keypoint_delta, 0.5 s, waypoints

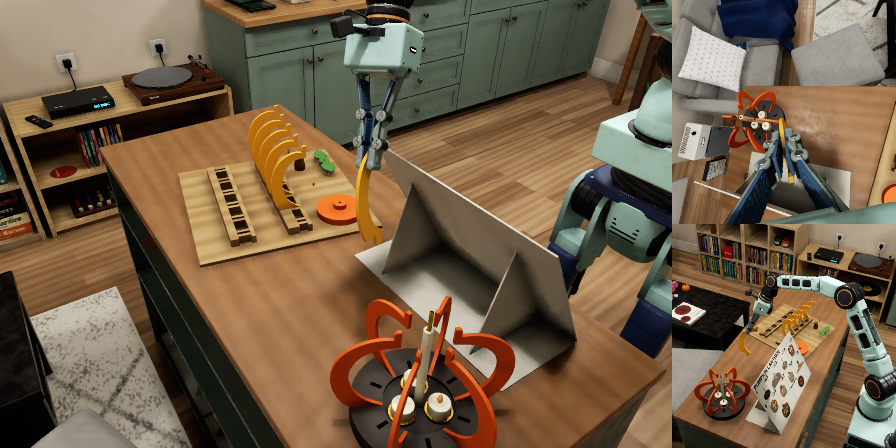R 50 366 688, -12 89 -44, -81 17 56, 5. Base. Camera 716, 0 58 82, 100 0 0

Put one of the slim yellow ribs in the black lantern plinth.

R534461354529490486532489470
